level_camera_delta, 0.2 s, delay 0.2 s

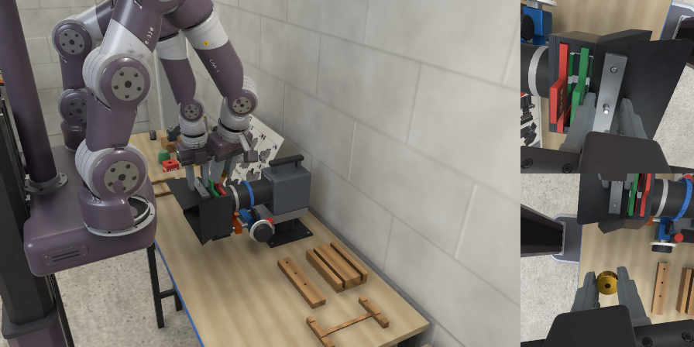R -88 478 903, -23 94 25, 74 0 67, 25. L -169 588 1052, 1 100 0, -90 1 -44, 30. Base. Camera 823, 0 47 88, 100 -1 0

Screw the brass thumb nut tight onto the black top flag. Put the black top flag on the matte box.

R486511523500472493490 L481461538490501496500 B500500500
